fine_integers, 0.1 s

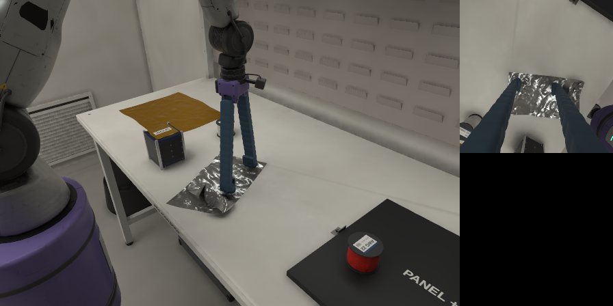R 576 -9 23, 1 0 -100, -91 -40 -1, 120. Camera 64 -709 626, 48 70 -52, 80 -60 -6
57618,-895,2339,-26287,17136,-61,12034

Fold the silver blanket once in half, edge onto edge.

55506,-1393,1699,-27683,14937,24,11994
